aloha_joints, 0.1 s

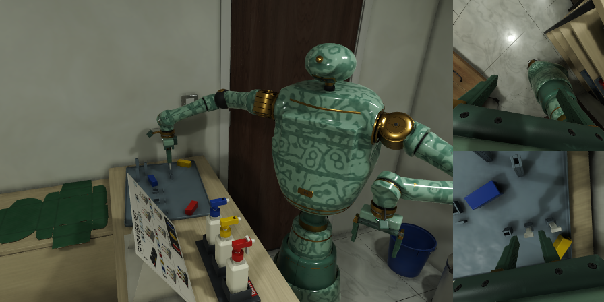R joints 114 117 -123 76 110 -87 29, 139 -720 941, 0 0 -100, -65 -76 0, 37. L joints 45 74 -60 143 102 -108 101, 269 282 991, 0 0 -100, 0 -100 0, 110. Torso joints 410. Base. Camera 1215 376 1694, -74 -52 -42, -58 82 1
[0.778, 1.290, -1.054, 2.501, 1.789, -1.886, 1.758, 1.00, 1.989, 2.044, -2.149, 1.335, 1.920, -1.522, 0.502, 0.34, 0.410, 0.000, 0.000, 0.000]

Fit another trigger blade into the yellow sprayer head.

[0.778, 1.290, -1.054, 2.501, 1.789, -1.886, 1.758, 1.00, 1.992, 2.046, -2.159, 1.335, 1.916, -1.511, 0.506, 0.34, 0.410, 0.000, 0.000, 0.000]
